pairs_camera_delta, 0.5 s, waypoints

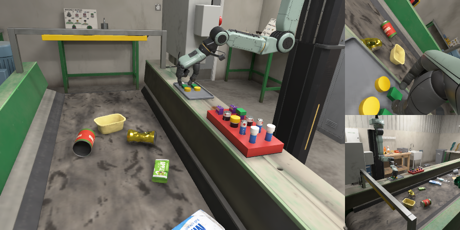R 62 -160 1220, -16 77 61, -95 5 -31, 14, tips 20 33 149, 20 80 150, 8 53 89, -13 48 79. Base. Camera 590, 5 -91 -41

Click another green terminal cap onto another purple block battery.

position x=+0 y=+9 z=+4 rotation rx=+0.1 ry=+0.1 rz=-0.1 grip=+1 thumb thumb_x=+0 thumb_y=+0 thumb_z=+0 index index_x=+0 index_y=+0 index_z=+0 middle middle_x=+0 middle_y=+0 middle_z=+0 ring ring_x=+0 ring_y=+0 ring_z=+0 | base forward=+0 left=+0 turn_left=+0.0
